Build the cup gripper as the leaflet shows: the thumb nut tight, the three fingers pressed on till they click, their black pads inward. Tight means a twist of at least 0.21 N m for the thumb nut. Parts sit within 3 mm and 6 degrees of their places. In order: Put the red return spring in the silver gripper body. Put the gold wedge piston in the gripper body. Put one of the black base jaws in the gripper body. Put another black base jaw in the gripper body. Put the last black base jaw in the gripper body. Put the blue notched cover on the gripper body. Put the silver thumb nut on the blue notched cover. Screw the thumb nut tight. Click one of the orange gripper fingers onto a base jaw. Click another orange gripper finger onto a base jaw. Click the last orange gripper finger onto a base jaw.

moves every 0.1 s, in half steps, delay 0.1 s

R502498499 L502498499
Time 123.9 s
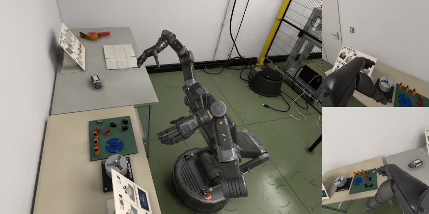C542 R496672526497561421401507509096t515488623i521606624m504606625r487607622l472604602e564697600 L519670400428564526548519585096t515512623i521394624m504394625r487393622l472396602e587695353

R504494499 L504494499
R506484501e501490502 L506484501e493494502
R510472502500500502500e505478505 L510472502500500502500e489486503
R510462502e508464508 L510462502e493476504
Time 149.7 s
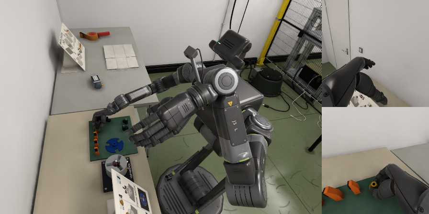C542 R424746465478580444407500536007t515531625i515563626m506543574r490540566l478539560e518712534 L496601344425564515535519592096t515512623i521394624m504394625r487393622l472396602e569637320

Rt501507498i501496498m500500499r500500499l501500499
Rt501510497i501491497m500500497r500500497l501500497
R502494501t501512497i501489497e496494503
R502478501i501490497m500500497r500500497l501500497e494488508
R503454499m500500497r500500497l501500497e488482512
R504424491500496500500t501511497i502489497m500500497r500500497e480476513
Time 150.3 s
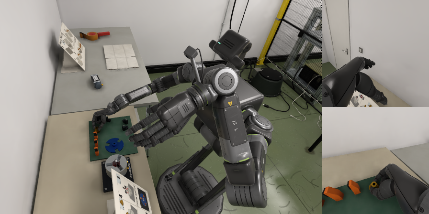C542 R424745465478580444407500536004t515533624i515562625m506543571r490540563l479539557e517711535 L496601344425564515535519592096t515512623i521394624m504394625r487393622l472396602e569637320

R511406481502492501500m500500497r500500497l500500498e474470512
R526408455500486500500m500500497r500500497l500500498e472476502
R540424431500482500500e471488486
R549438413500480500500m500500497r500501498l500501498e472500471
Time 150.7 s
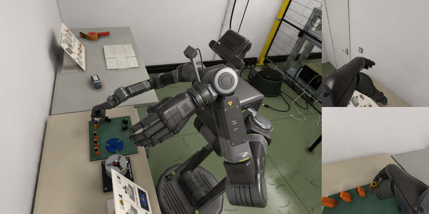C542 R426730461480580444405500532004t515533624i516561625m506544568r490540560l479539554e513706537 L496601344425564515535519592096t515512623i521394624m504394625r487393622l472396602e569637320

R552446407500482500500e471506459
R553452406500482500500
R554458404500482500500m500501498r499501499l500501499
R556462403500482500500
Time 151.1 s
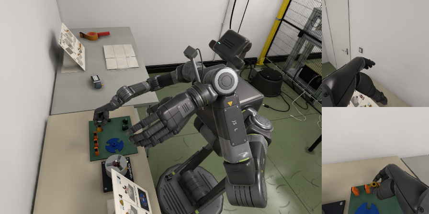C542 R436720444488580442402500520004t515533624i516561625m507544565r491541558l479540552e507707530 L496601344425564515535519592096t515512623i521394624m504394625r487393622l472396602e569637320

R557464401498482499500
R557466401498480499500m500501499r500501499l500501499
R555468400500480500500e472506429
R556474403500480500500e474504425
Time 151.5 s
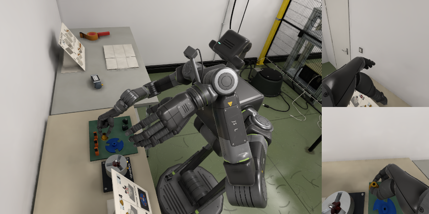C542 R447713424495580440400500508005t515533624i516561625m507545563r490541557l478541551e502710516 L496601344425564515535519592096t515512623i521394624m504394625r487393622l472396602e569637320

R557478401500480500500e480504423
R556490403500480500500e488506425
R550500411500480500500e492506434
R538516436498482499500e502510459
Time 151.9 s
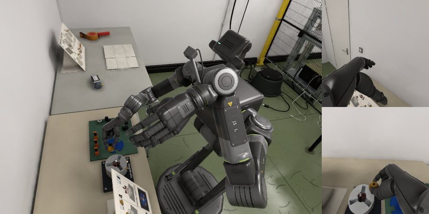C542 R458709405503580441400500495005t515533624i516561625m507545563r490542556l478542551e498711502 L496601344425564515535519592096t515512623i521394624m504394625r487393622l472396602e569637320

R522524464498486499500e508510484
R511520487e507506499
R503508499499498502500
R501500503
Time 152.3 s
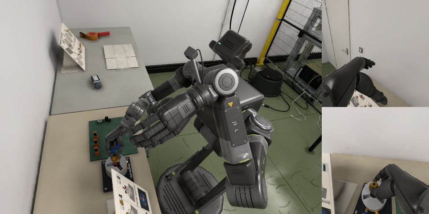C542 R463713395509580441401500485005t515533624i516561625m507545563r490542556l478542551e499712496 L496601344425564516535519592096t515512623i521394624m504394625r487393622l472396602e569637320

hold
hold
hold
R505498503504500502500
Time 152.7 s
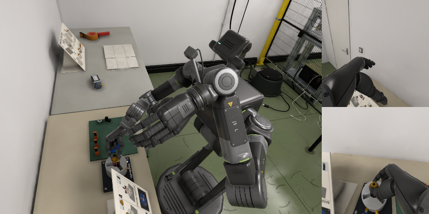C542 R463714395508580441401500485005t515533624i516561625m507545563r490542556l478542551e499713496 L496601344425564516535519592096t515512623i521394624m504394625r487393622l472396602e569637320

R505500503
R505504503504500502500
R503508504
R501510503
